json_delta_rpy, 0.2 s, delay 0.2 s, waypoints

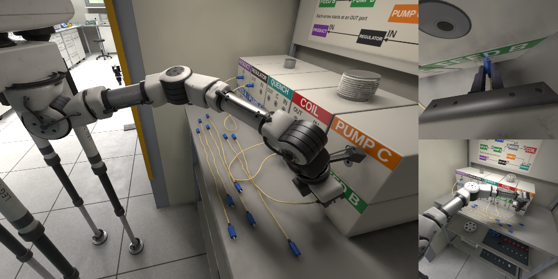R 977 27 59, 46 25 -85, 47 -88 -1, 13. Base. Camera 787 -355 454, -22 80 -56, 97 26 0

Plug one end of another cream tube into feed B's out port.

{"arm": {"position": {"x": 1.9, "y": 0.7, "z": -2.1}, "rotation": {"roll": 0.4, "pitch": -1.3, "yaw": -0.4}, "grip": 0.24}, "base": {"forward": -0.4, "left": 0.1, "turn_left": 0.0}}
